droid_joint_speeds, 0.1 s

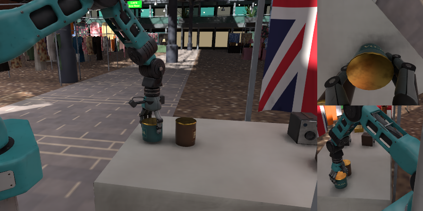R joints -10 54 92 0 34 -80, 549 91 57, 0 0 -100, 0 100 0, 72, tips 0 -44 122, 19 38 123, 0 43 123, -19 39 123. Camera 105 -600 374, 54 79 -27, 83 -56 0

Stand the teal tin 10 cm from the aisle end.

[0.00, 0.02, 0.00, 0.00, -0.02, 0.00, 0.46, 0.000, 0.000, 0.000, 0.000, 0.000, 0.000, 0.000, 0.000, 0.000, 0.000, 0.000, 0.000]
